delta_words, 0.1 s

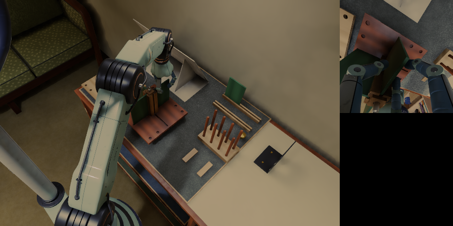R -28 858 717, 2 100 -8, 68 -7 -73, 35, tips 0 -25 147, 22 12 146, -23 13 146. Base. Camera 1876, 0 83 56, 100 0 0

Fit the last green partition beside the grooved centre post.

R right 4 up 29 away 1 ccw 1 open 4t500498500i502501501m499501501 B500500500
